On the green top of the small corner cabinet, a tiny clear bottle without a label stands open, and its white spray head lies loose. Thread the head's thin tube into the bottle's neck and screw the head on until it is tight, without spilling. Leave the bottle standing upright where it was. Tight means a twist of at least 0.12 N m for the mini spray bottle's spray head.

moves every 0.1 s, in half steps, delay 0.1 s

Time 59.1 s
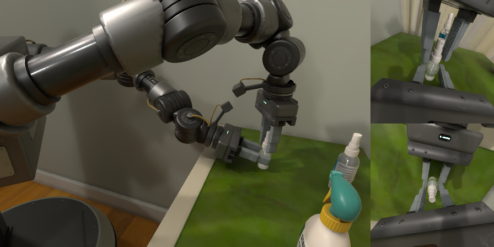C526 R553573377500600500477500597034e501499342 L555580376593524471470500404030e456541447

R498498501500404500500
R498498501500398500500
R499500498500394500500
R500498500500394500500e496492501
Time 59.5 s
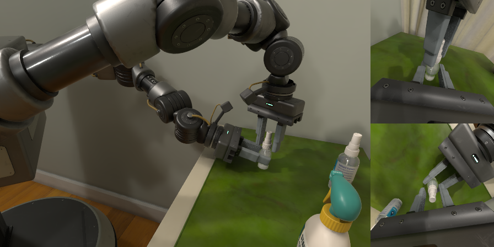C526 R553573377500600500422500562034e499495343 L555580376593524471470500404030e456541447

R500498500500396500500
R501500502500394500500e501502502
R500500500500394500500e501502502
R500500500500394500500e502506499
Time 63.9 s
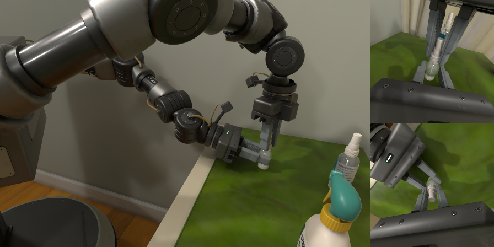C526 R553573377500600500576500565021e498493343 L555580376593524471471500404030e456541447

hold
R500500500500510500500
R500500500500522500500
R500500500500538500500
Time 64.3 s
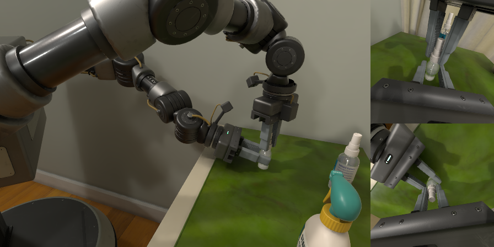C526 R553573377500600500580500560021e498493343 L555580376593524471470500404030e456541447

R500500500500550500500
R500500500500560500500
R500498500500568500500
R500498500500570500500
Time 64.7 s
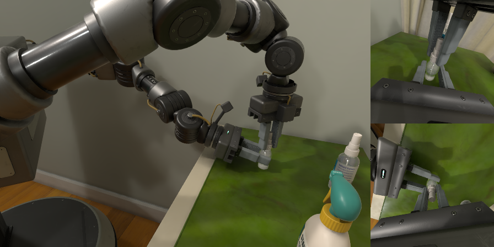C526 R553573377499600500596501526021e499495343 L555580376593524471471500404030e456541447

R500498500499570498500
R500500500499570498500
R500500500502570499500
R501500502502570499500
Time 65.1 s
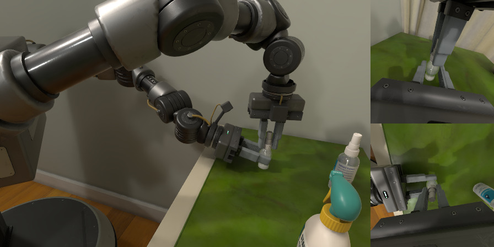C526 R553573377500600500598500480021e500498343 L555580376593524471470500404030e456541447

R501500502500572500500e499500498
R499498503500572500500
R499500503499570498500e497494499
R501500502500570500500
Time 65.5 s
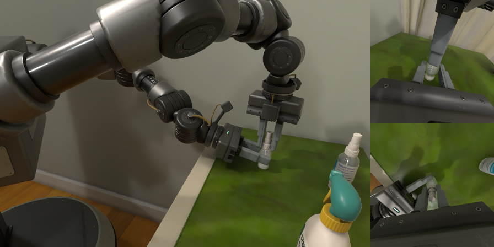C526 R553573377500600500578500437021e501498342 L555580376593524471471500404030e456541447

R501500502500570500500e499500498
R501500502500570500500
R500500500499570498500e499496496
R500500500499570498500
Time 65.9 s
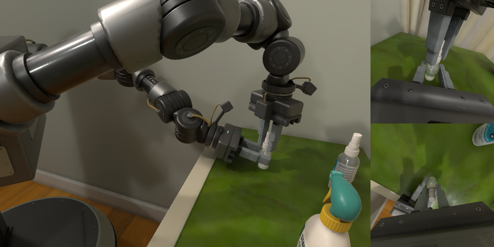C526 R553573377499600500541500409021e501499343 L555580376593524471471500404030e456541447

R501500502501570497500e500498494
R501500502502570499500
R503500501500570500500e497498499
R501500502500572500500
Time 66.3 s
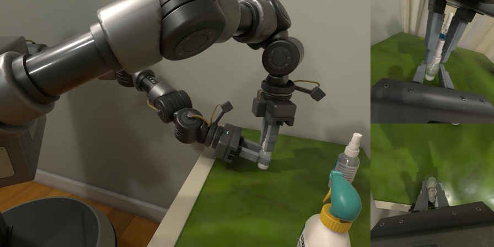C526 R553574377499600500495500400021e501499342 L555580376593524471470500404030e456541447

R501500502499570498500e497496499
R501500502500570500500e497498497
R503500501500570500500
R501500502500572500500e501504497
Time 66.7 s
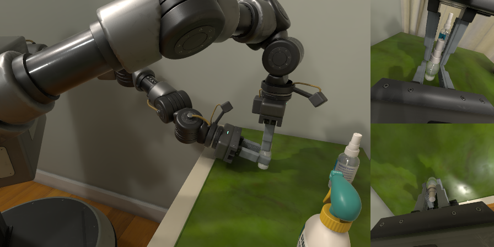C526 R553574377499600500450499414021e501499343 L555580376593524471470500404030e456541447

R501500502501570497500e501496497
R501500502501570497500
R502500499502570499500e501498497
R502500499500570500500
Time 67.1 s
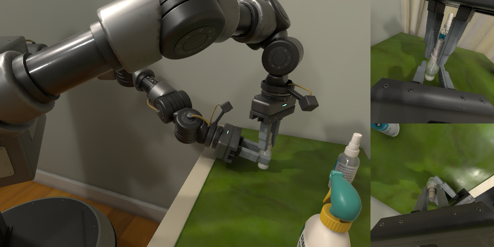C526 R553574377500600500416500446021e501499343 L555580376593524471470500404030e456541447

R502500499500570500500e499500498
R503500501500572500500
R503498501502570499500e500496500
R503498501499570498500
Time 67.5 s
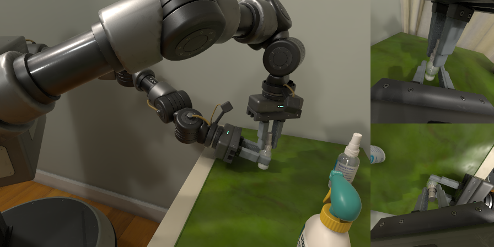C526 R553574377499600500400499491021e501499343 L556580376593524471470500405030e456541447

R501498502499570498500e496494495
R501500502499572498500
R500500500500572500500e499500498
R502500499500572500500
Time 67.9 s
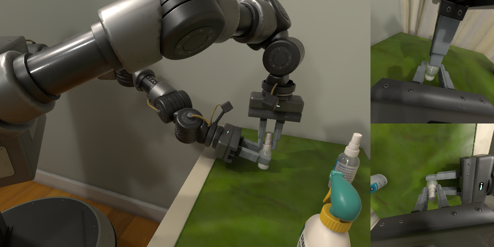C526 R553574377500600500407500537021e501499344 L555580376593524471470500405030e456541447

R502498499500570500500e499500496
R500500500499570498500e498494494
R499500498499572498500
R499500498500574500500e499498496
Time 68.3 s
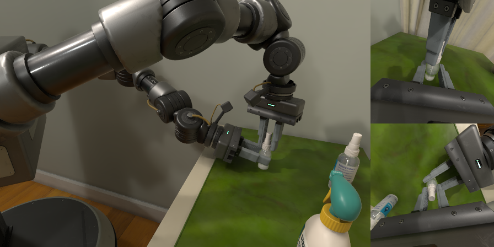C526 R553574377500600500433500575021e501499343 L555580376593524471470500405030e456541447

R501500497500572500500
R502500499500566500500
R502500499500560500500e499500498
R502502499500548500500
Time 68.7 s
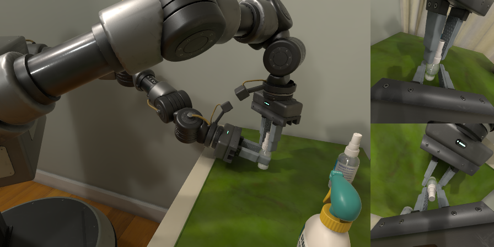C526 R553574377500600500472500596021e501499343 L555580376592524471470500405030e456541447

R499502498500534500500
R500502500500520500500
hold
hold
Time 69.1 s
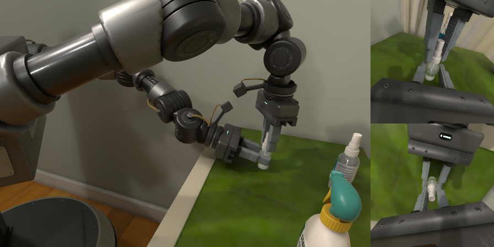C526 R553574377500600500488500599021e501499343 L555580376593524471470500405030e456541447

hold
R500502500500500500496
hold
R500500500500504500500
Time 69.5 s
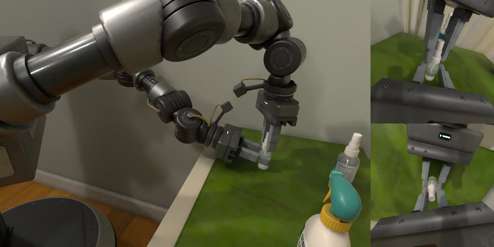C526 R553574377500600500488500599020e501499343 L555580376593524471470500405030e456541447

R500500500500508500500
R500500500500516500500
R498500501500522500500
R497500499500526500500
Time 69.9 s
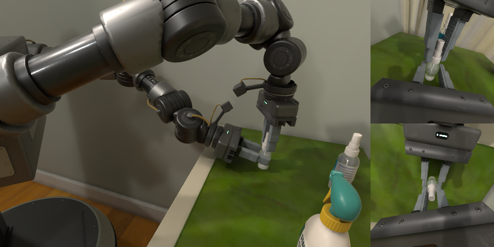C526 R553574377500600500497500600021e501500343 L555580376592524471470500405030e456541447

R498500501500528500500
R499500498500530500500
R499500498500530500500
R500500500500528500500
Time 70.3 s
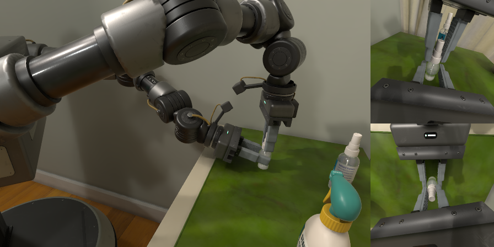C526 R553574377500600500515500599021e502501343 L555580376592524470470500405030e456541447

R500500500500524500500e497496499
R500500500500520500500
R500500500500516500500
hold
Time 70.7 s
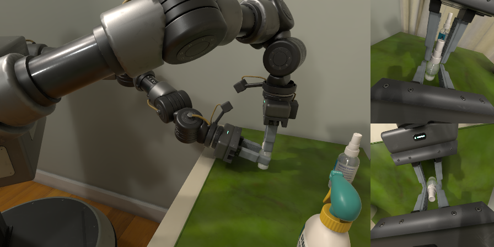C526 R553574377500600500528500596021e502501343 L555580376592524471470500405030e456541447

R500500500
hold
hold
hold
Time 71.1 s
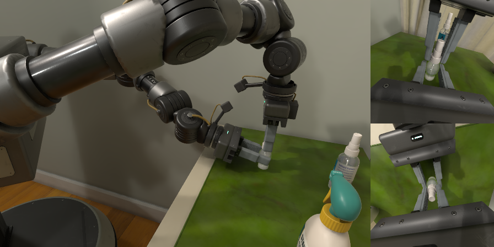C526 R553574377500600500529500596021e502501343 L555580376593524471470500405030e456541447

R498498501
R498496501
hold
R500496500
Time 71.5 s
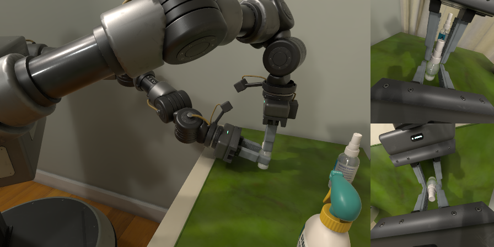C526 R553573377500600500529500596021e502500342 L555580376593524471470500405030e456541447

hold
hold
hold
R500498500500502500529
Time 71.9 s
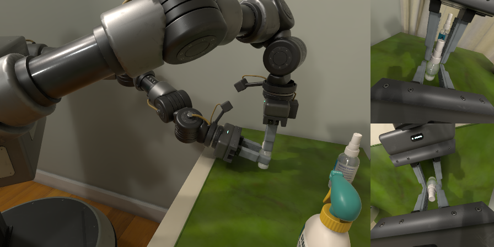C526 R553573377500600500529500596021e501500343 L555580376593524471470500405030e456541447

hold
hold
hold
hold
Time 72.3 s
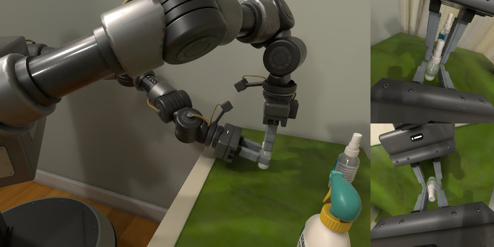C526 R553573377500600500529500596030e501500343 L555580376593524471470500405030e456541447

R498498501
hold
hold
R500498500
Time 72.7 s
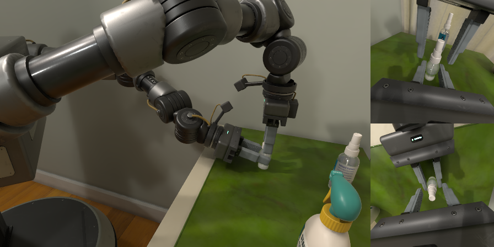C526 R553573377500600500530500595050e501500343 L555580376593524471471500404030e456541447

R500496500
R500490500501498497500e496486495
R500484500
R500478500503498497500
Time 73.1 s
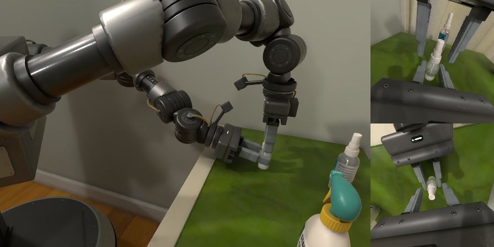C526 R553571377501600500529499596050e501498342 L555580376593524471470500404030e456541447

R500472500503496497500
R500468500503496497500
R499466498504496494500
R499464496506494493500
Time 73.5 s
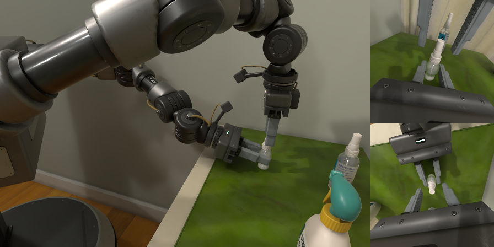C526 R553566377503600503527496596050e499495340 L555580376593524471470500404030e456541447

R496462491505494492500
R494460490505492492500
R493462488507492491500
R492464484507492491500
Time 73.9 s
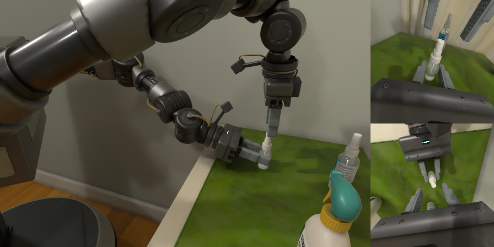C526 R552558375509599507521491597050e498490331 L555580376593524471470500404030e456541447

R488466475509492490500
R484466470509490490500
R479466467511490489500e480480416
R477468464510490487500
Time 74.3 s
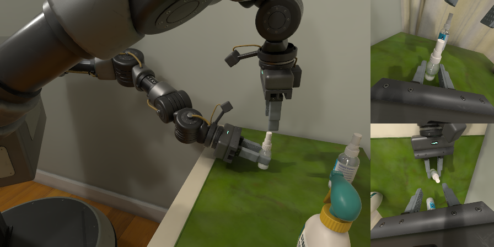C526 R550552370515598514515484598050e495487317 L555580376593524471470500404030e456541447

R475470463510490487500
R473472459510490487500
R471474460508490488500
R472476461507490491500
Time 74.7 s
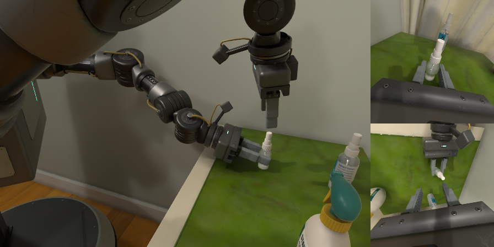C526 R545547362523595521506477597050e490486300 L555580376593524471470500404030e456541447

R474478467508492493500
R482482475506494493500
R486488482
R492492490501498497500
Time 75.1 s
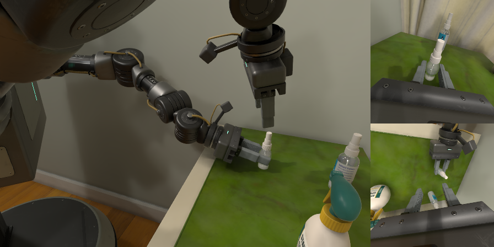C526 R541543357526593526501473596050e486488290 L555580376593524471470500404030e456541447

hold
hold
hold
hold
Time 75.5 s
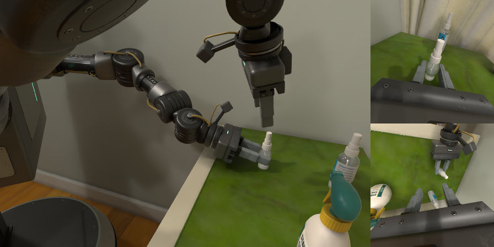C526 R540543356527593526500472596050e486488289 L555580376593524471470500404030e456541447

hold
L501496502
L501494504
L502494506
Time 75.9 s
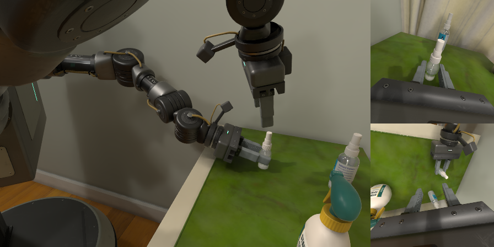C526 R540543356527593526500473596050e486488289 L556580376593524471470500404030e456541447

L504494505
L507494508
L511492511
L514496514
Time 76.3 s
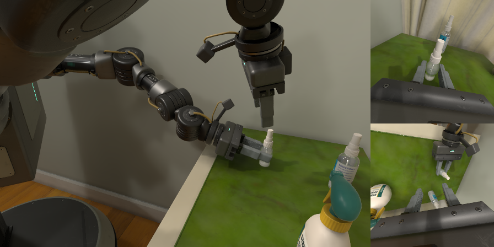C526 R540543356527593526500473596050e486488289 L557579378593524471471500404030e456540447

L517498517
L519498521
L521496522
L522496524500498500500
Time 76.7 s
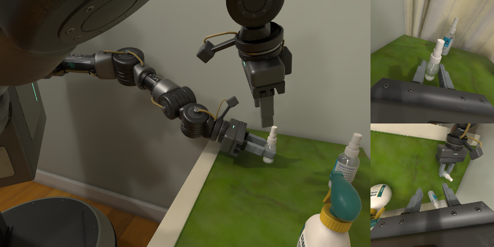C526 R540543356527593526500473596050e486488289 L561578381593524471470500404030e456541448

L524500523
L525502527500498500500
L526502528500498500500
L524502529
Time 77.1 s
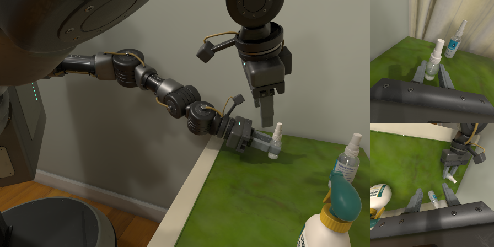C526 R540543356527593526500473596050e486488289 L566579386593524473472500404030e456542447

L524502527500498500500
L520502524500498500500
L519500521
L515502518500498500500
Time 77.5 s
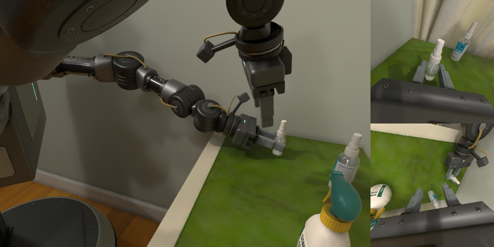C526 R540543356527593526500473596050e486488289 L570579391593525474473500404030e456544446

L514502514
L510506509
L506506504
L503506503
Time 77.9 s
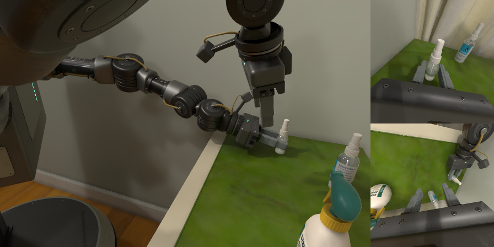C526 R540543356527593526500473596050e486488289 L572580393593525474473500404030e455545444

L501504502
hold
hold
L500500500
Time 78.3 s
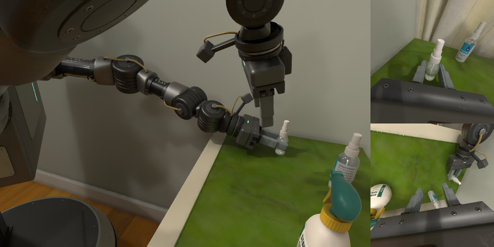C526 R540543356527593526500473596050e486488289 L572580393593524474473500404030e455546444

hold
hold
L500500500500500500535
hold
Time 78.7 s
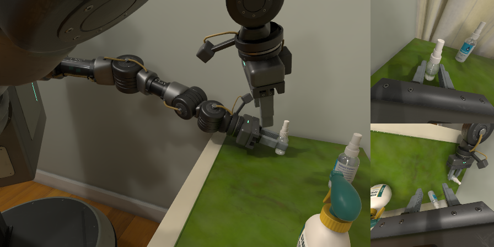C526 R540543356527593526500473596050e486488289 L572580393593525474473500404030e455546444

hold
hold
hold
hold
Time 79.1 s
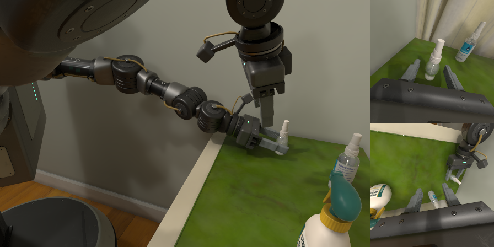C526 R540543356527593526500473596050e486488289 L572581393593525474473500404065e455546444

hold
L498498501500498500500
L495498504500496500500
L493496505500494500500
L491494504500492500500
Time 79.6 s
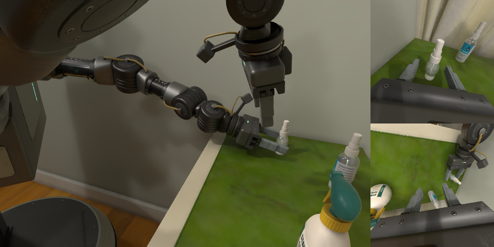C526 R540543356527593526500473596050e486488289 L572580394594525476475500403065e455545445

L489492504500488500500
L487490505500486500500
L485490506500486500500
L483488505500486500500
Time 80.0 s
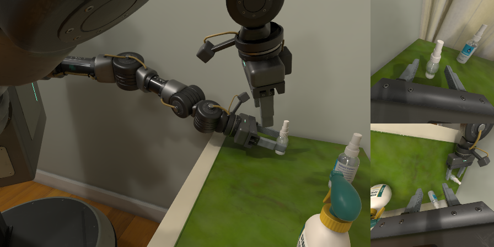C526 R540543356527593526500473596050e486488289 L570579394595525483482500402065e456543446

L482488503500486500500
L480488499500488500500
L478488498500488500500
L476486494500490500500
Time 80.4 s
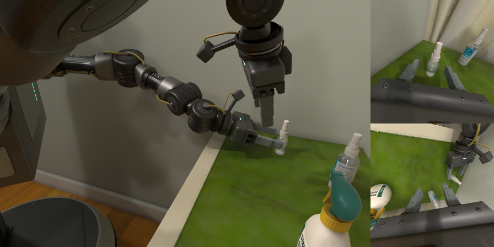C526 R540543356527593526500473596050e486488289 L566577395597524491491500400065e456541447

L477482490500492500500
L477482485500494500500
L475482484500494500500
L473482480
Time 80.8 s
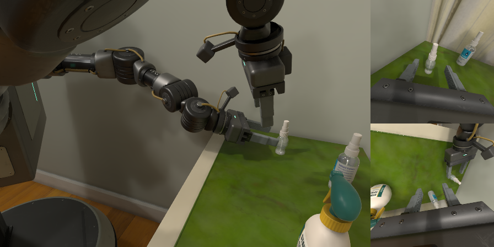C526 R540543356527593526500473596050e486488289 L561574393597524496496500400065e456539448

L473480480
L474478478500498500500
L476478477
L478482476500498500500
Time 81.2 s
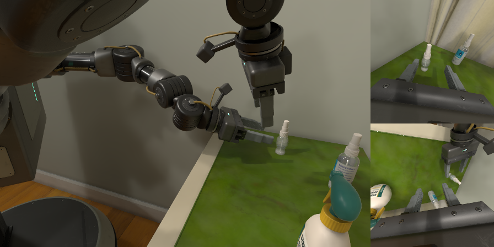C526 R540543356527593526500473596050e486488289 L556570389597524498498500400065e456537447

L479486480
L482488486
L487492490500498500500
L493496494
